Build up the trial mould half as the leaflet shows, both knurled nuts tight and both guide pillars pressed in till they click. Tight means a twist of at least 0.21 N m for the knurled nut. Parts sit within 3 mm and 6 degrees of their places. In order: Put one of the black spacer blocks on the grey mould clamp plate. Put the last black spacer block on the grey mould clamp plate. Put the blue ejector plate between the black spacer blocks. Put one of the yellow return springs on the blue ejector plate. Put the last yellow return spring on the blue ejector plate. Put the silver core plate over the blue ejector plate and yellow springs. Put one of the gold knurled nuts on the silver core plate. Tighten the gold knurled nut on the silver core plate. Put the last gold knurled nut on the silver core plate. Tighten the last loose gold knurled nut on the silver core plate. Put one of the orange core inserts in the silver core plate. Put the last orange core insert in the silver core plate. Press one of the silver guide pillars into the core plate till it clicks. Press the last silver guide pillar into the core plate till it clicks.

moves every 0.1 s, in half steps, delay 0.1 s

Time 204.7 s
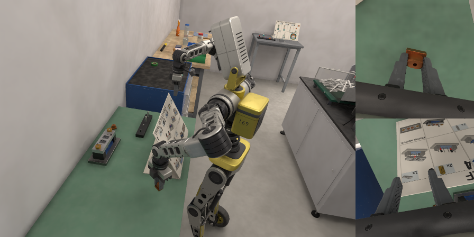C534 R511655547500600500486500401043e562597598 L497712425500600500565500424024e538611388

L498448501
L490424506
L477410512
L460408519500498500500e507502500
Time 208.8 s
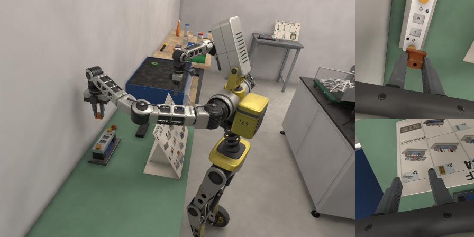C534 R511655547500600500486500401043e562597598 L416667489500600500599500486024e473629449

L503588501
L500586500
L498582501
L499572503
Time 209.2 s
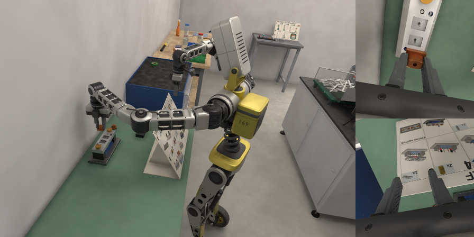C534 R511655547500600500486500401043e562597598 L417686490500600500599500486024e474638446

L501556502
L501536502
L502520499
L500510500
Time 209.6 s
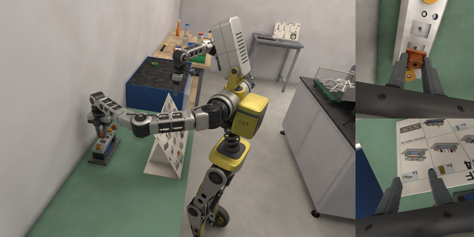C534 R511655547500600500486500401043e562597598 L417697490500600500599500486024e474643446

L500506500
hold
hold
L500500500500498500500
hold
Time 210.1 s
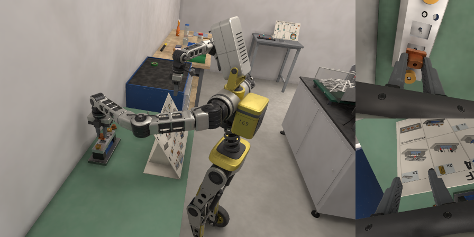C534 R511655547500600500486500401043e562597598 L417698490500600500599500486024e474644446

hold
L502502499
L502506499
L502510499
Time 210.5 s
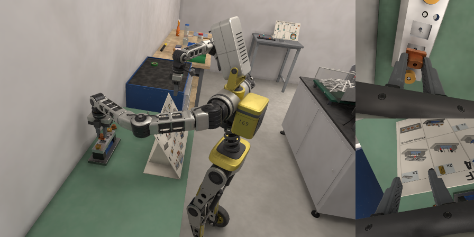C534 R511655547500600500486500401043e562597598 L417699490500600500599500486024e474644446

L500512500
L500516500
L501518502
L501512502
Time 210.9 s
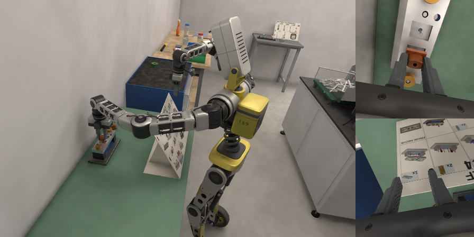C534 R511655547500600500486500401043e562597598 L417701490500600500599500486024e474645446

L500504500
hold
hold
L500502500500502500500
L500504500
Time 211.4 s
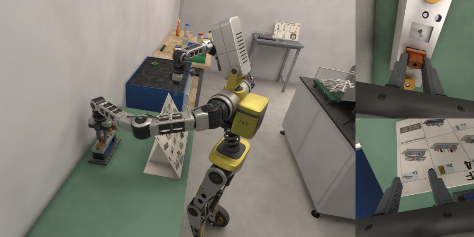C534 R511655547500600500486500401043e562597598 L417703490500600500599500486024e474646446

L500508500
L500510500
L500512500
L500510500
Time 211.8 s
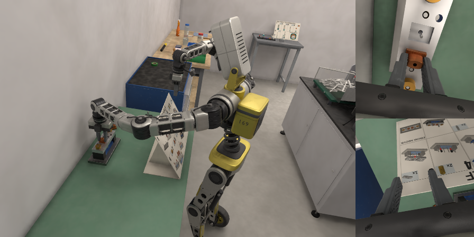C534 R511655547500600500486500401043e562597598 L417705490500600500599500486024e475646447

L500506500
hold
hold
L500500500498500501515
L500500500498500501508
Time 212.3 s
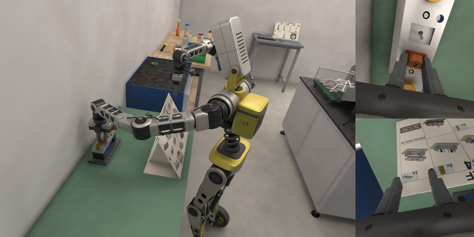C534 R511655547500600500486500401043e562597598 L417706490500600500599500486024e475647447

hold
hold
L500498500
L502484499
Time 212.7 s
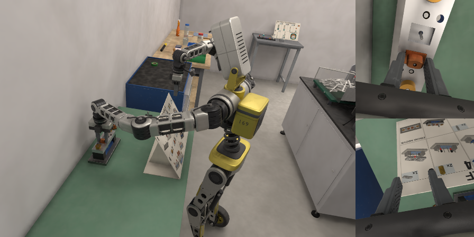C534 R511655547500600500486500401043e562597598 L417706490500600499599500486032e475647447

L501466497
L499454498
L499452498
L500460500
